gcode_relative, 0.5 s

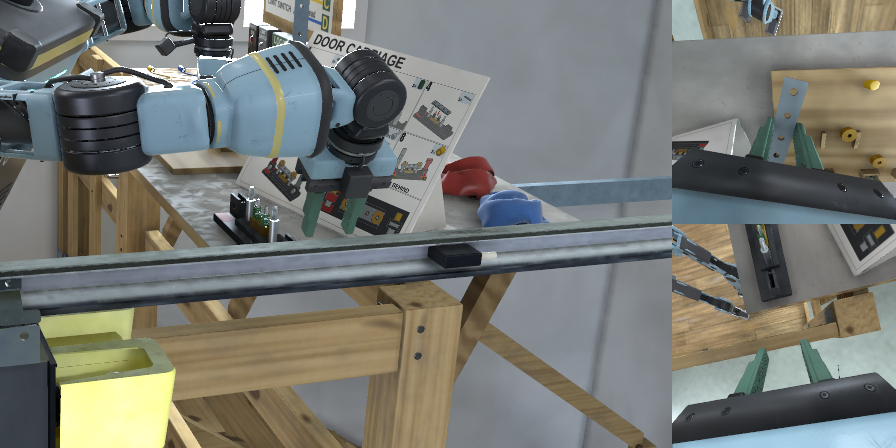R 594 -197 108, -18 33 -93, 88 48 0, 45. L 335 364 90, 0 0 -100, -23 97 0, 27. Base. Camera 674 -1553 555, -5 95 -31, 99 8 8

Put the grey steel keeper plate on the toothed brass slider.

T2 G91 G1 X16.9 Y-53.9 Z9.7 A-0.1 B-0.1 C-18.3 S1.0
